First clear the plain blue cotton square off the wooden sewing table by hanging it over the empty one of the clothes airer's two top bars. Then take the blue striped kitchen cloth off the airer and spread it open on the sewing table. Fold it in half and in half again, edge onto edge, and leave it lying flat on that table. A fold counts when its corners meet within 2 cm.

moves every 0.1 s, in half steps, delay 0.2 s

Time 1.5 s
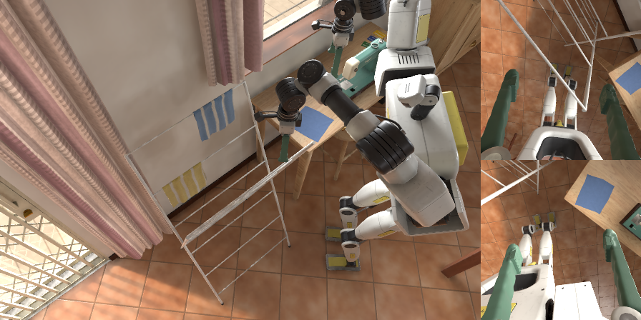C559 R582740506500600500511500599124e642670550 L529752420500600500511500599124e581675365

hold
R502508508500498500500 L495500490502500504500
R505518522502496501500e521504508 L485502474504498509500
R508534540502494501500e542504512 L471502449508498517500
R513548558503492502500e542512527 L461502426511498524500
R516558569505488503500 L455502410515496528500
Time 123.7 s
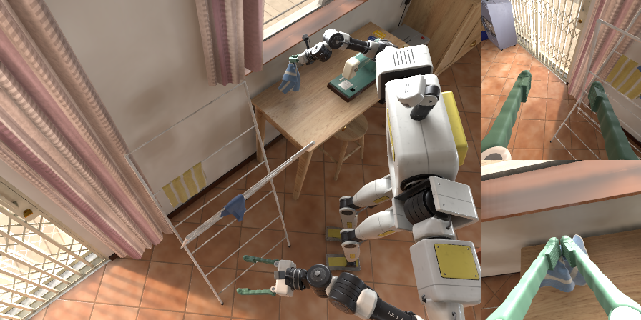C559 R560836620454568557578500563001e669799584 L490784315411542517519500598090e624754261

hold
hold
hold
hold
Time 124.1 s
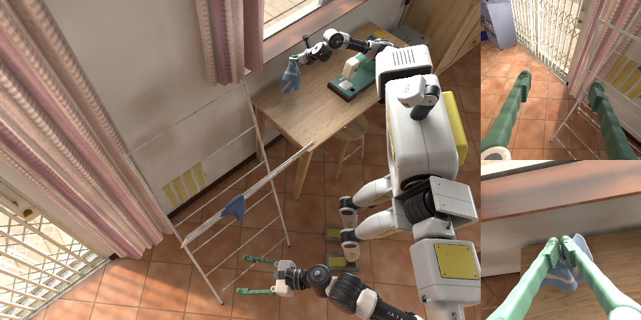C559 R560837620454568557578500563001e669799584 L490784315411542517519500598090e624754261

hold
hold
hold
hold
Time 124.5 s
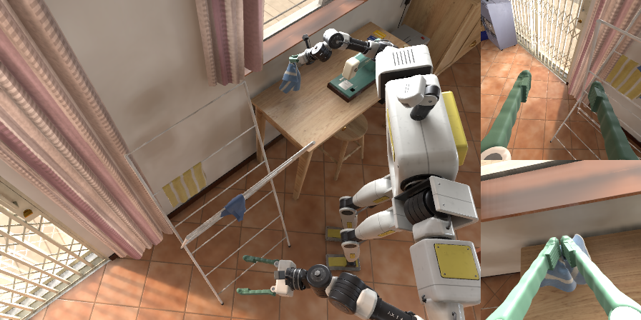C559 R560836620454568557578500563001e669799584 L490784315411542517519500598090e624754261

hold
hold
hold
hold
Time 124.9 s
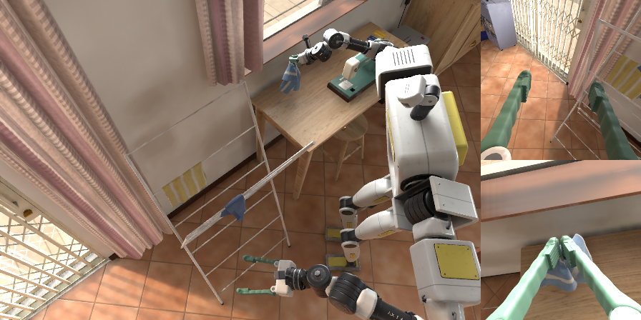C559 R560837620454568557578500563001e669799584 L490784315411542517519500598090e624754261

hold
hold
hold
hold
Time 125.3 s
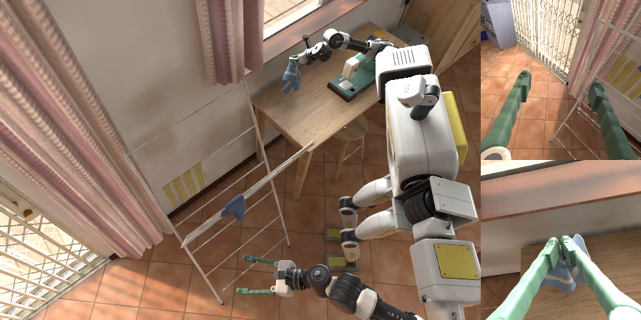C559 R560837620454568557578500563001e669799584 L490784315411542517519500598090e624754261

hold
hold
hold
hold
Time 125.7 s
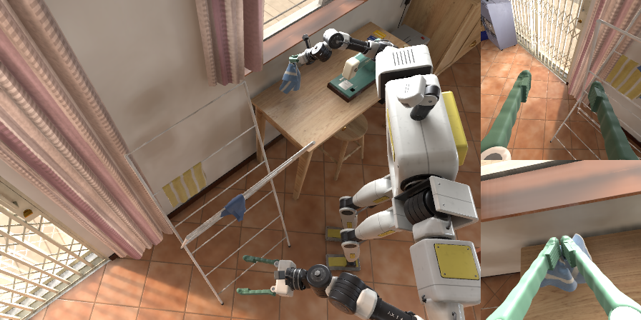C559 R560837620454568557578500563001e669799584 L490784315411542517519500598090e624754261

hold
hold
hold
hold
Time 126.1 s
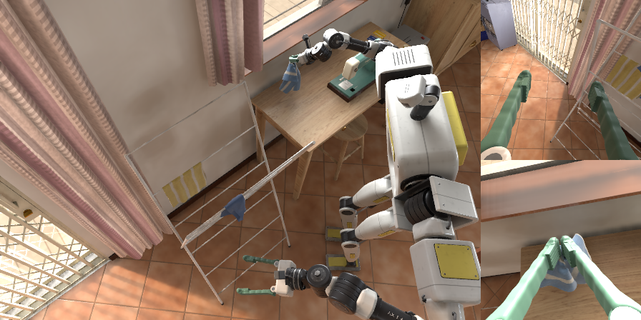C559 R560836620454568557578500563001e669799584 L490784315411542517519500598090e624754261

hold
hold
hold
hold
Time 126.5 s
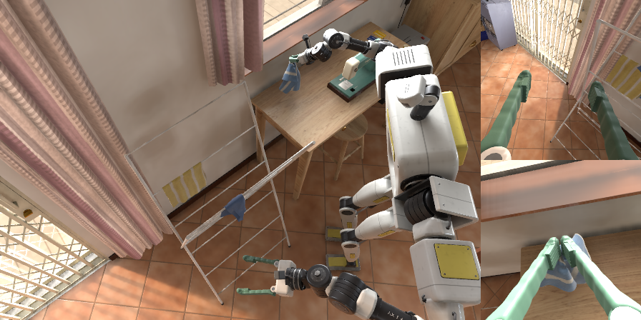C559 R560837620454568557578500563001e669799584 L490784315411542517519500598090e624754261

hold
hold
hold
hold
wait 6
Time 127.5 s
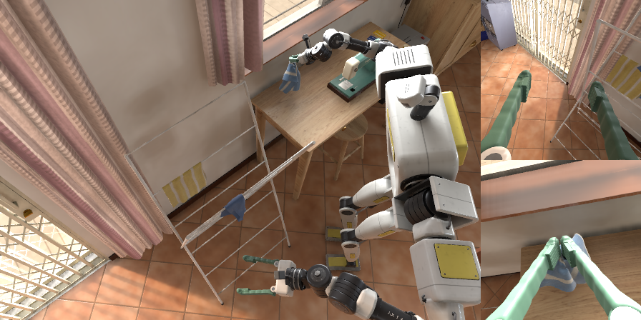C559 R560837620454568557578500563001e669799584 L490784315411542517519500598090e624754261

hold
hold
hold
hold
